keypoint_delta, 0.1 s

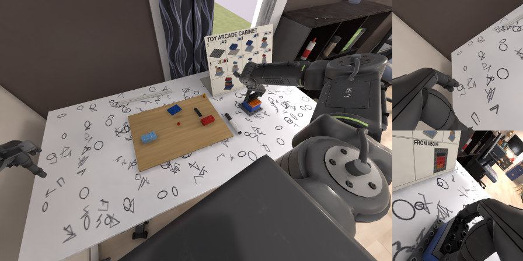R 288 513 577, -1 100 1, 85 0 53, 57, tips 12 4 105, 20 74 106, 5 74 105, -8 36 47, -18 35 43. L -442 382 162, 0 100 0, 68 0 -73, 81, tips 12 8 104, 20 -86 105, 5 -87 105, -9 -34 55, -18 -33 50. Base. Head -33 55. Camera 1285, 0 82 58, 100 0 0

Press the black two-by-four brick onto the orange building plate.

R500502501512499507487499492t504543489i499479498m500478495r500500500l500500500 L500500501t500500500i500501500m500500500r500500500l500500500 B500500500
